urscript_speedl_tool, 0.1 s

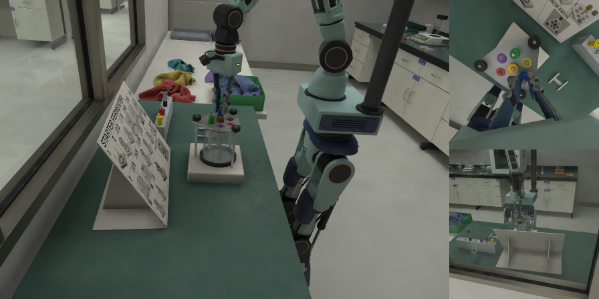R 20 427 1019, 0 100 0, -85 0 53, 18. Base. Camera 642, 4 50 87, 100 -8 0

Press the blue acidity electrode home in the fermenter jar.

speedl(in_tool([0.000, 0.000, 0.000, 0.00, 0.00, 0.00]), a=5)
rq_move(195)
set_base([0.000, 0.000, 0.00])
